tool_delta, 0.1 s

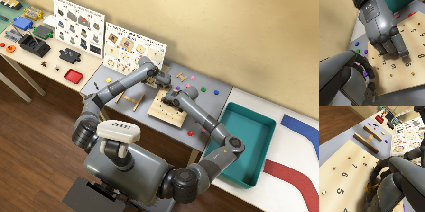R 27 1240 630, 1 100 0, -85 1 53, 18, tips 17 23 108, 26 70 109, 6 44 75, -13 40 66. L -14 1220 742, 0 100 0, -99 0 16, 0, tips 17 -34 108, 25 -58 109, 6 -44 75, -13 -40 67. Base. Camera 1283, -3 89 45, 100 4 0

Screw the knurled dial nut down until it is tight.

R500500500500500500499t500503500i499497500m500500500r500500499 L500500500500500500500t500500500i500500500m500500500r500501500 B500500500
